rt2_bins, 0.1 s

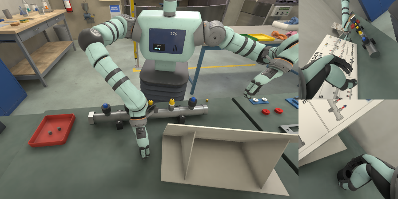R 588 -24 17, 0 0 -100, 94 33 0, 32, tips 13 17 104, 20 61 105, 6 62 105. L 368 374 189, 0 0 -100, -64 77 0, 24, tips 12 -21 104, 20 -58 105, 6 -58 105. Base. Camera 860 45 528, -75 -13 -65, -18 98 0

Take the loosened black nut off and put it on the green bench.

0 128 128 128 128 128 128 149 128 127 128 128 128 128 128 129 128 128 128 128 128 128 128 177 128 128 128 128 128 128 128 128 128 128 128 128
